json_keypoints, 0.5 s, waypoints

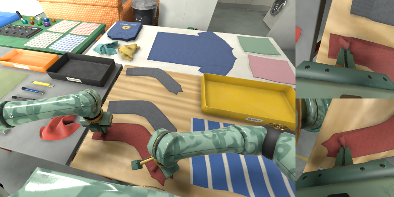R 236 -15 869, 1 0 -100, 73 68 1, 3. L 330 251 868, 0 0 -100, 16 -99 0, 5. Base. Head 10 52. Camera 127 13 1405, 61 11 -79, 17 -99 0
{"right": {"points": [235.4, -15.2, 988.8, 227.6, -22.8, 868.8, 244.6, -7.0, 868.9]}, "left": {"points": [330.0, 250.2, 988.5, 331.5, 238.3, 868.4, 327.5, 262.8, 868.5]}, "base": [0.0, 0.0, 0.000], "head": [0.173, 0.907]}

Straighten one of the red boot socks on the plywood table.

{"right": {"points": [234.7, -16.3, 985.9, 227.8, -22.8, 865.8, 242.5, -9.2, 865.9]}, "left": {"points": [329.4, 251.1, 984.6, 331.6, 238.7, 864.5, 327.4, 264.4, 864.6]}, "base": [0.2, 0.0, 0.000]}
